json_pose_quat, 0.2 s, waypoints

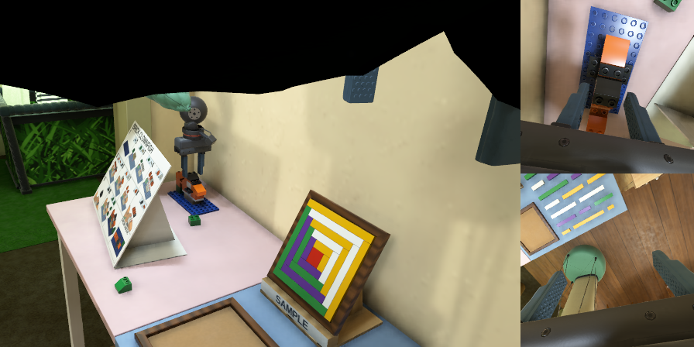R 600 -433 618, 0 0 -100, 0 -100 0, 110. L 730 703 110, 0 0 -100, -97 -26 0, 45. Base. Camera 423 -633 672, 35 86 -38, 93 -35 6
{"right": {"position": [0.600, -0.433, 0.618], "rotation": [0.000, 1.000, 0.000, -0.001], "gripper": 0.110}, "left": {"position": [0.730, 0.703, 0.110], "rotation": [0.002, 0.793, -0.609, -0.001], "gripper": 0.045}, "base": [0.000, 0.000, 0.000]}

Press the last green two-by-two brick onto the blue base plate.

{"right": {"position": [0.599, -0.433, 0.618]}, "left": {"position": [0.727, 0.692, 0.126], "rotation": [0.005, 0.809, -0.588, -0.005], "gripper": 0.050}}
